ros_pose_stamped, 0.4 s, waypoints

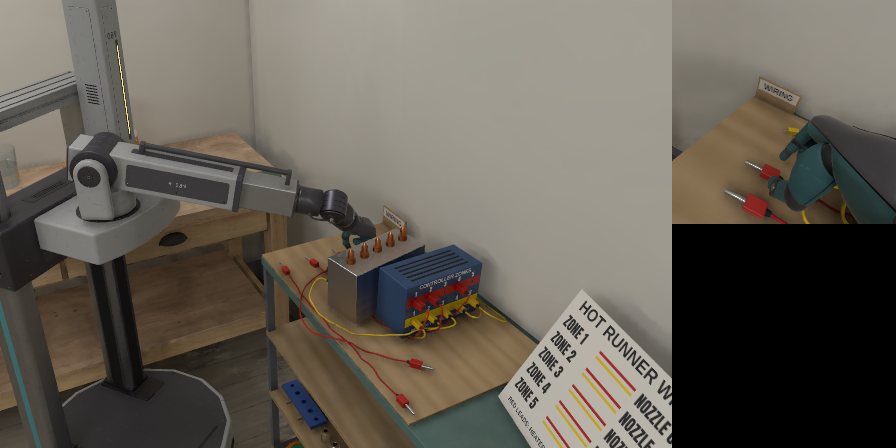R 600 370 901, -23 19 -95, 62 79 0, 10, tips 15 27 122, 15 68 123, 6 36 87, -9 31 78, -18 32 70. Base. Camera 1206 -1182 1884, -35 80 -48, 92 40 1
pose: {position: {x: 0.6000, y: 0.3704, z: 0.9011}, orientation: {x: -0.323, y: -0.934, z: -0.052, w: 0.143}}
gripper: {position: 0.0104}
thumb: {thumb_x: 0.0153, thumb_y: 0.0270, thumb_z: 0.1216}
index: {index_x: 0.0152, index_y: 0.0683, index_z: 0.1228}
middle: {middle_x: 0.0062, middle_y: 0.0365, middle_z: 0.0865}
ring: {ring_x: -0.0087, ring_y: 0.0312, ring_z: 0.0782}
little: {little_x: -0.0183, little_y: 0.0324, little_z: 0.0703}
base: {forward: 0.0000, left: 0.0000, turn_left: 0.000}

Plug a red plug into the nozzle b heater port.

pose: {position: {x: 0.5976, y: 0.3728, z: 0.8741}, orientation: {x: -0.305, y: -0.948, z: -0.028, w: 0.084}}
gripper: {position: 0.0102}
thumb: {thumb_x: 0.0154, thumb_y: 0.0269, thumb_z: 0.1217}
middle: {middle_x: 0.0063, middle_y: 0.0357, middle_z: 0.0858}
ring: {ring_x: -0.0090, ring_y: 0.0303, ring_z: 0.0770}
little: {little_x: -0.0177, little_y: 0.0319, little_z: 0.0702}
base: {forward: -0.0001, left: 0.0000, turn_left: 0.000}
